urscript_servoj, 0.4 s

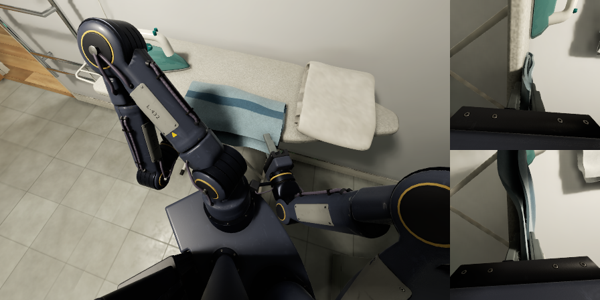R joints -55 59 3 130 -15 -74 -98, 251 254 892, 27 96 -7, 5 5 100, 14. L joints 122 33 -29 146 77 116 -103, 58 447 894, 72 69 -7, 5 5 100, 13. Torso joints 408. Camera -1 57 1404, 20 39 -90, 89 -46 0
servoj([-0.9628, 1.0258, 0.0451, 2.2603, -0.2577, -1.2970, -1.7146]) # right
rq_move(223) # right
servoj([2.1217, 0.5759, -0.5047, 2.5411, 1.3510, 2.0164, -1.8018]) # left
rq_move(224) # left
set_torso([0.408])

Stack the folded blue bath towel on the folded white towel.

servoj([-1.2009, 1.0217, -0.1946, 2.2621, -0.2322, -1.3190, -1.4845]) # right
rq_move(230) # right
servoj([2.1135, 0.5377, -0.5214, 2.5472, 1.3528, 2.0004, -1.7707]) # left
rq_move(230) # left
set_torso([0.409])
